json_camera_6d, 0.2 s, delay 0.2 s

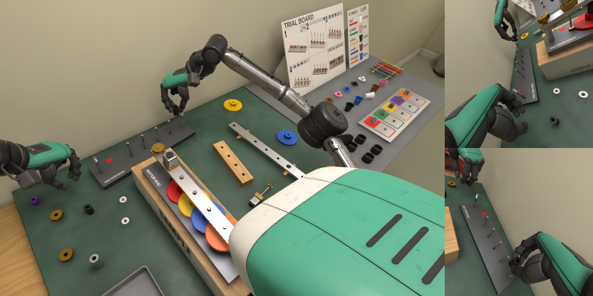R -137 -120 738, -7 66 75, -96 -24 12, 8, tips 15 36 125, 24 61 126, 6 56 125, -10 43 56, -22 42 51. L -368 74 599, -8 65 75, -41 67 -62, 14, tips 15 -26 124, 21 -56 126, 4 -56 126, -9 -33 67, -20 -34 61. Base. Camera 621, 8 -66 -75
{"right": {"position": [-0.137, -0.120, 0.738], "rotation": [-0.254, 0.712, -0.654, -0.964, -0.237, 0.116], "gripper": 0.008, "thumb": [0.015, 0.036, 0.125], "index": [0.024, 0.061, 0.126], "middle": [0.006, 0.056, 0.125], "ring": [-0.010, 0.043, 0.056], "little": [-0.022, 0.042, 0.051]}, "left": {"position": [-0.368, 0.074, 0.599], "rotation": [0.910, 0.355, -0.215, -0.408, 0.668, -0.623], "gripper": 0.014, "thumb": [0.015, -0.026, 0.124], "index": [0.021, -0.056, 0.126], "middle": [0.004, -0.056, 0.126], "ring": [-0.009, -0.033, 0.067], "little": [-0.020, -0.034, 0.061]}, "base": [0.000, 0.000, 0.000]}

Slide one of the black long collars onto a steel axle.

{"right": {"position": [-0.163, -0.111, 0.750], "rotation": [-0.243, 0.718, -0.652, -0.967, -0.234, 0.103], "gripper": 0.000, "thumb": [0.017, 0.044, 0.123], "index": [0.022, 0.052, 0.123], "middle": [0.007, 0.056, 0.125], "ring": [-0.011, 0.043, 0.056], "little": [-0.022, 0.041, 0.051]}, "left": {"position": [-0.368, 0.074, 0.599], "rotation": [0.910, 0.355, -0.216, -0.408, 0.668, -0.622], "gripper": 0.014, "thumb": [0.015, -0.026, 0.124], "index": [0.021, -0.056, 0.126], "middle": [0.004, -0.055, 0.125], "ring": [-0.010, -0.032, 0.067], "little": [-0.019, -0.034, 0.062]}, "base": [0.000, 0.000, 0.000]}
